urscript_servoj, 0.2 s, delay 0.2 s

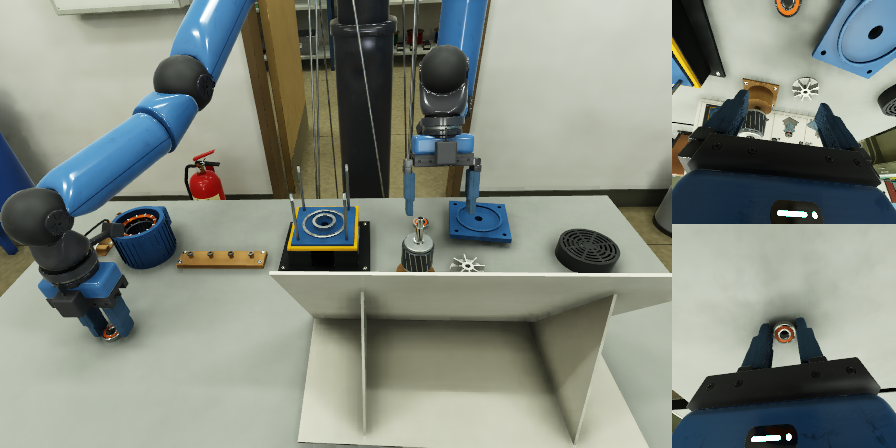R joints 19 51 36 0 -86 -19, 665 -418 17, 0 0 -100, 0 100 0, 35. L joints -16 3 126 -7 -106 13, 482 125 106, 40 0 -92, 0 100 0, 94. Torso joints 635. Camera 1042 -4 525, -78 -7 -63, -5 100 -6
servoj([0.3333, 0.8853, 0.6202, 0.0001, -1.5017, -0.3368]) # right
rq_move(161) # right
servoj([-0.2831, 0.0515, 2.2027, -0.1202, -1.8526, 0.2260]) # left
rq_move(0) # left
set_torso([0.635])

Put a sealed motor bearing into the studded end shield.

servoj([0.3332, 0.8906, 0.6094, 0.0000, -1.4970, -0.3367]) # right
rq_move(178) # right
